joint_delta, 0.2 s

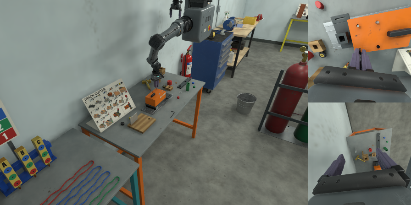R joints -14 141 48 129 -68 51 78, 340 -218 643, 0 0 -100, -100 0 0, 94. L joints -3 87 -54 124 -40 -30 91, 180 403 158, -1 -1 -100, 34 94 -1, 9. Torso joints 698. Base. Camera -689 1750 1079, 46 -68 -57, -84 -55 -1

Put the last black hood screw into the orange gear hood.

L499495499495502498495492 B500500500
